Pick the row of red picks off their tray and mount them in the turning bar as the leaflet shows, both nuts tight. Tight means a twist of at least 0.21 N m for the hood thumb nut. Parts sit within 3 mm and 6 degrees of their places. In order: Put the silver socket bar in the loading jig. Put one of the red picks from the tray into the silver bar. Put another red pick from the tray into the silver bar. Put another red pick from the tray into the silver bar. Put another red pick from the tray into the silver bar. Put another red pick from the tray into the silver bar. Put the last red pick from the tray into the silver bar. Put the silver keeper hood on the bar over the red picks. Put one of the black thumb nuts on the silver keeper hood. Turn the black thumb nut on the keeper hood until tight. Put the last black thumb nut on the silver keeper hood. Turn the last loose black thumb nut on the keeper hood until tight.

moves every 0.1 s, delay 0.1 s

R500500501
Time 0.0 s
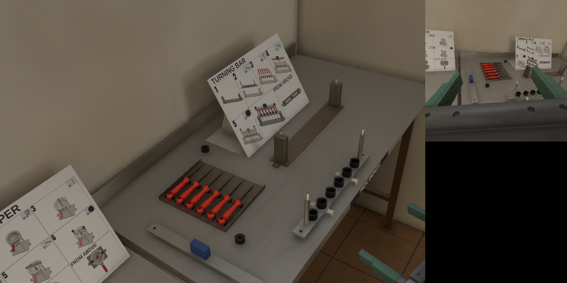C536 R559645376444513582579478558110e658593371

B503502500
B509509500
B518517500
B526526500
B533532500
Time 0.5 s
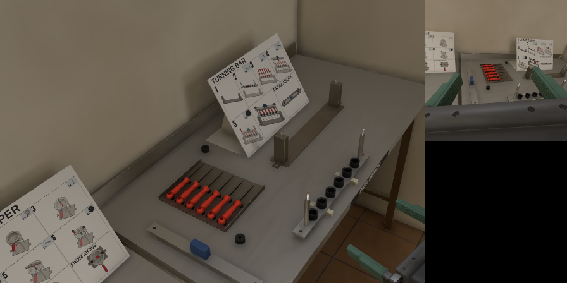C536 R553645380444512582579478558110e653593374

B539538500
B543541500
B545543500
B546544500
B544542500
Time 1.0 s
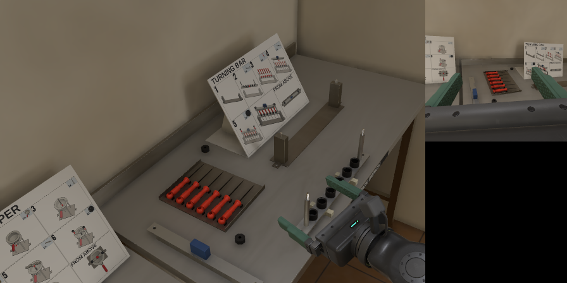C536 R527645398444512582579478558110e628593391

B540539500
B535534500
B529528500
B521520500
B513512500
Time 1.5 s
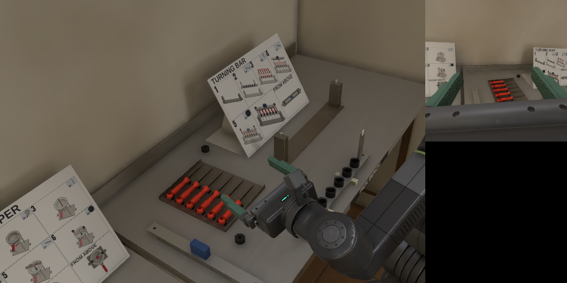C536 R503645414444513582579478558110e604593408

hold
hold
hold
hold
R500500501
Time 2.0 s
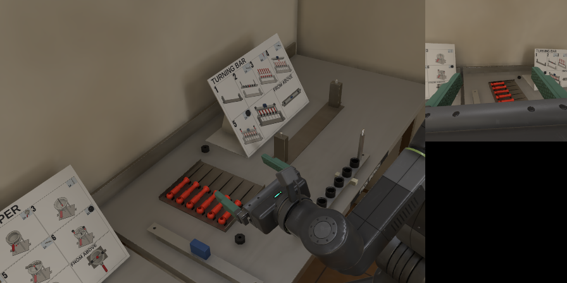C536 R502645415444512582579478558110e601593410

hold
hold
R508506507495506498487
R515513513489512497500
R517516515487513496500
R517516515487513496500
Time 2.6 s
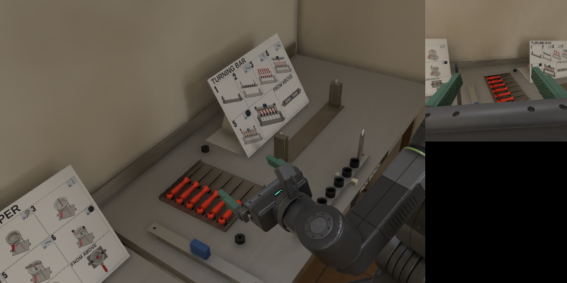C536 R505648418451520585583480552101e601593411

R518515515487514497500
R518515514487514497500
R517516514487513497500
R518516514487514497500
R518515513487514497500
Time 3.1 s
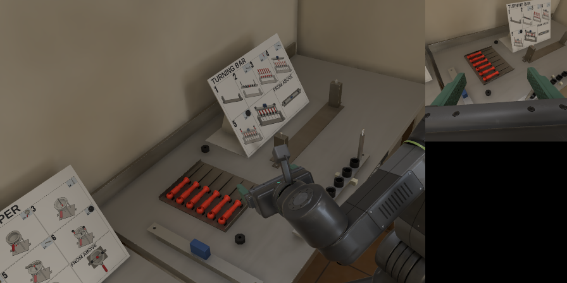C536 R514656426476544586593485534097e603594411

R518515513487513498500
R518515513487514499500
R517515513487514499500
R517515512488514499500
R517515512488514499500
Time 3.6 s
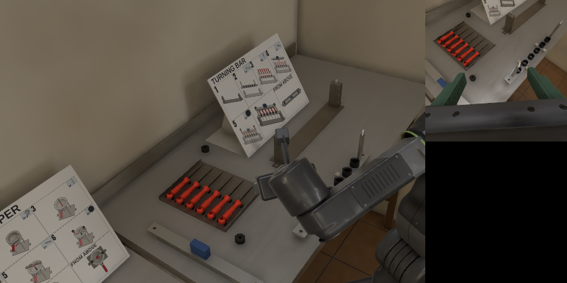C536 R524665433499566576598487512097e606594410

R517514512487513500500
R517514512487514501500
R517514512488514502500
R516514511488514502500
R516514511488514502500
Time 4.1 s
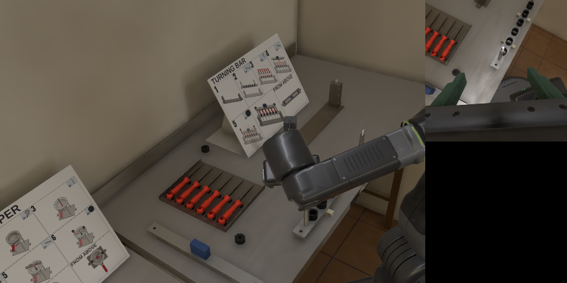C536 R533673440517582555599488489097e609594406

R515514512489514503500
R515514512489514504500
R515514511489514505500
R514513511490514506500
R514512511491515506500
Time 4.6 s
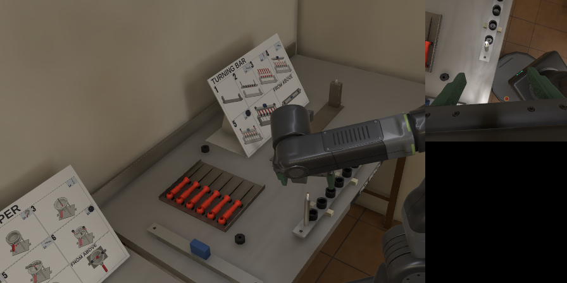C536 R541682446523593529593488465097e609594400

R513512510492515507500
R512513510492515508500
R512513511493515508500
R511512512494515508500
R511512512495515508500
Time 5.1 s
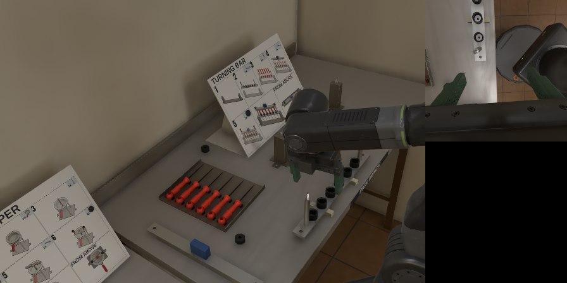C536 R548689452514599508580493441097e606594395

R512512512496515509500
R512512513497516509500
R511511513497516509500
R511511513497516509500
R511511513498516509500
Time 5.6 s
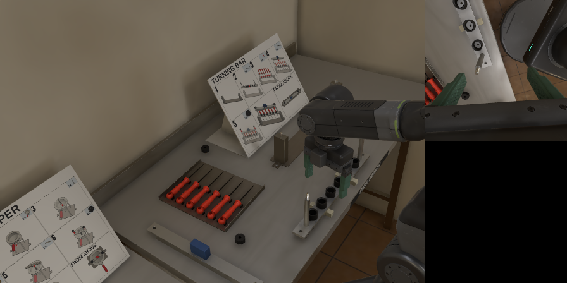C536 R554696459497600497560499420097e601594393

R511511513498516509500
R511511513499516509500
R511511514499516509500
R511511514499516509500
R511510515500516508500
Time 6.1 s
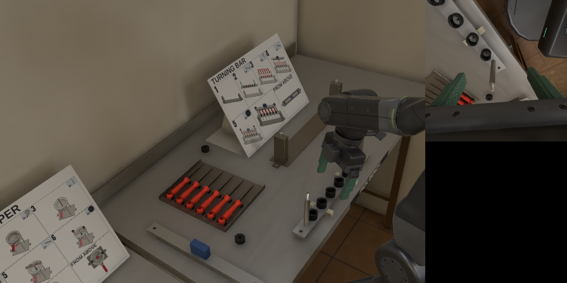C536 R560702466478598497532504405097e595593394

R511510515500516508500
R511511514500516509500
R511511514501517509500
R511510514501517508500
R511509514501516508500
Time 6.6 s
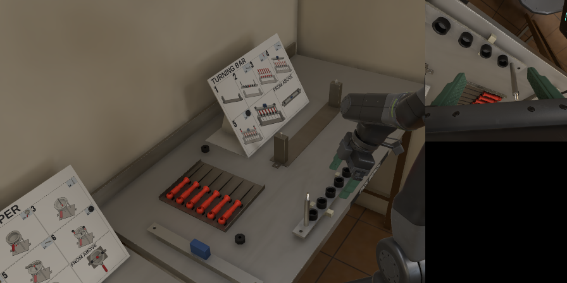C536 R566708475462592506500506400097e591593401

R511510515501516508500
R511510515501517508500
R512510515501517508500
R512510514502517508500
R512511514502517508500
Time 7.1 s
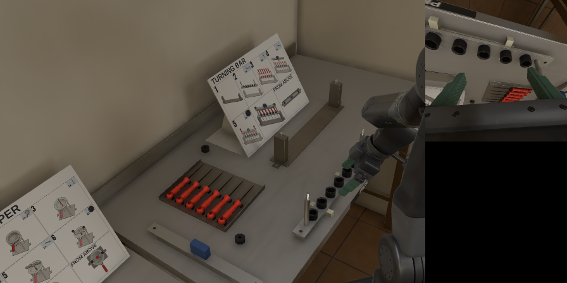C536 R572713483452585521467505406097e590593410

R512510514502516508500
R512509515502516507500
R511508513501515506500
R507505507501509504500
hold
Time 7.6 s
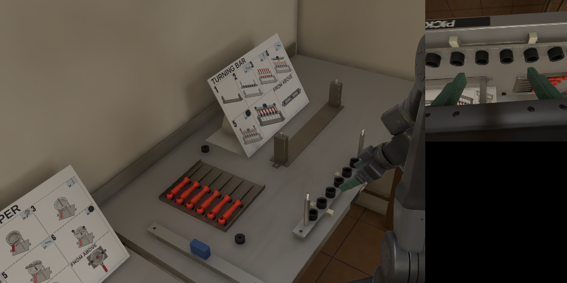C536 R579719491450577539439500421097e593594421

R500500500
R499500500500500500500
R498501500
R492509503
R486518507
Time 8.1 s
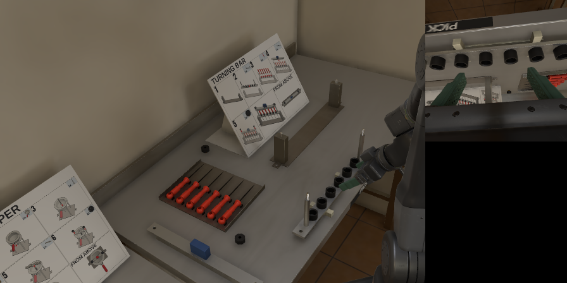C536 R579720492450576541437500422097e593594422

R486519509
R488516507
R490513506
R491513507
R491513507
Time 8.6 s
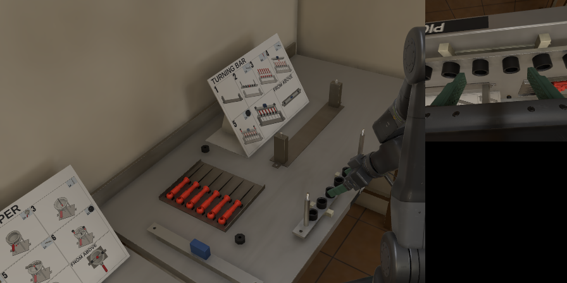C536 R572729496450576541437500422097e593598436

R492511506
R496506503
hold
hold
R500500499500500500473
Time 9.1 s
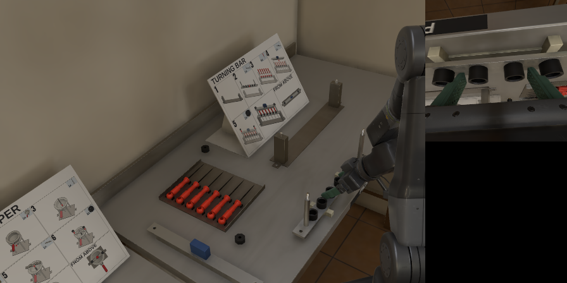C536 R569734499450576541437500422097e592600443

hold
hold
R500499500
R500497500
R500489502
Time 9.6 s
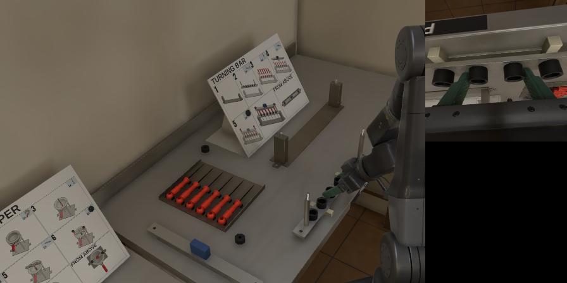C536 R569734498450576541437500422083e592600443

R499480506
R499477518
R499476529
R499476536
R499477535
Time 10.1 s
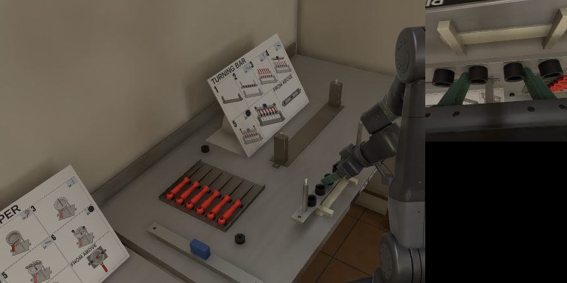C536 R569725506449576540437499422083e590598437

R499482529501500500500
R499486520
R499492509
R500496502
hold
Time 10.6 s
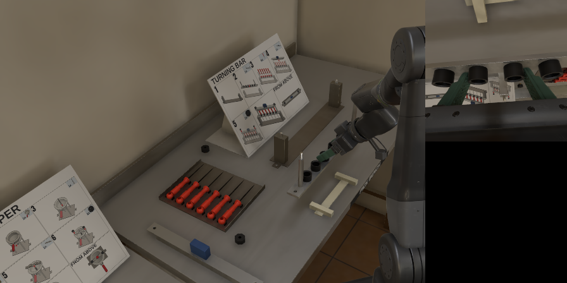C536 R568717520450576540437500422083e589598438

hold
hold
hold
R500498498
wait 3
R500495516
R499491534
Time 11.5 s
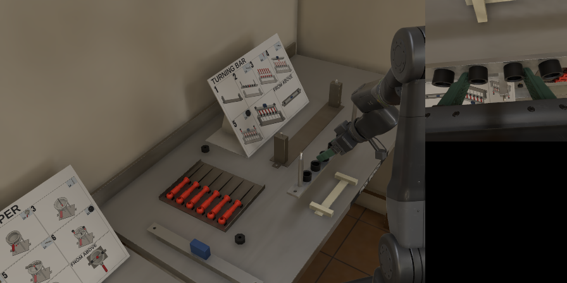C536 R568717520450576540437500422083e589598438

R498490545500499500500
R498489548
R498488549
R498487550
R498488550
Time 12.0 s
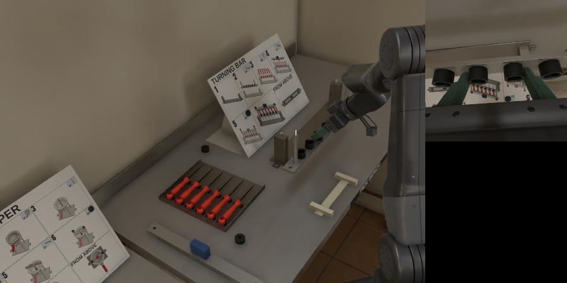C536 R567712544449577539438499421083e588604452

R498489550
R498488551501499500500
R499488550
R500490542
R500492531
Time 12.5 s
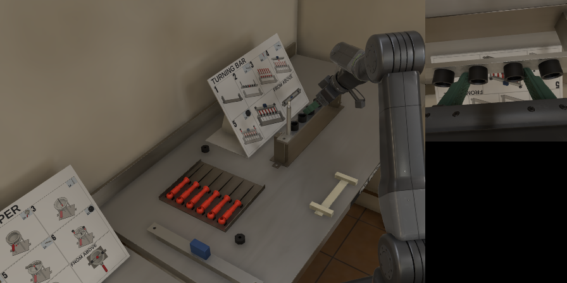C536 R565707573449577538439499420083e587615469

R499494515
R500496503
hold
R500498499
R500499499
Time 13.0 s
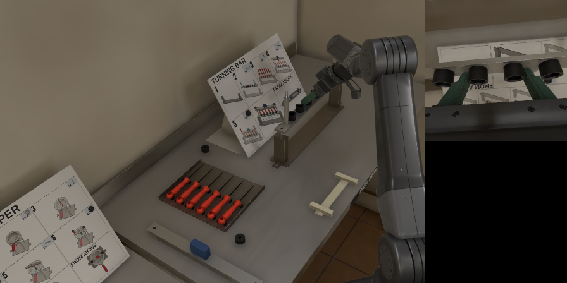C536 R565705582449576539439500421083e586619474

R500502499501500501500
R501505499501501501500
R501507499
R500507499
R500508499
